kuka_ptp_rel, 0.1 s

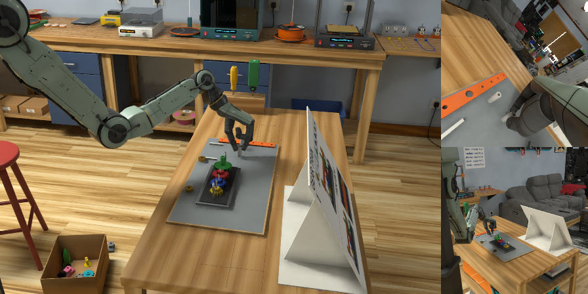R joints -8 29 78 -30 -81 32, 745 2 50, -6 -16 -98, 87 -49 3, 1, tips 19 42 149, 22 71 150, 8 53 82, -13 49 73. Torso joints 671. Base. Camera -8 -1076 740, 47 75 -47, 85 -52 1

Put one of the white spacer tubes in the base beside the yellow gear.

GRIP(0.0)
SET_middle({middle_x 0.0, middle_y 1.1, middle_z -2.3})
SET_ring({ring_x 0.0, ring_y 0.8, ring_z -1.5})
